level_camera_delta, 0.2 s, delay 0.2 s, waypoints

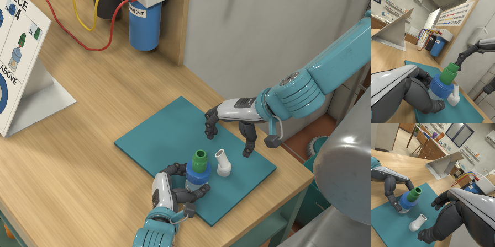R 158 877 740, -1 100 0, -84 -1 55, 68, tips 16 5 124, 21 88 125, 4 88 125. L 96 954 698, 74 34 58, 61 0 -79, 35, tips 15 -19 125, 22 -68 125, 4 -71 126. Base. Camera 993, 6 74 67, 100 -8 0

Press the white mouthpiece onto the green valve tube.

R500531499500503500501t500500500i500500500m500500500 L500501501499500501484t502483497i500510498m500504499 B500499500
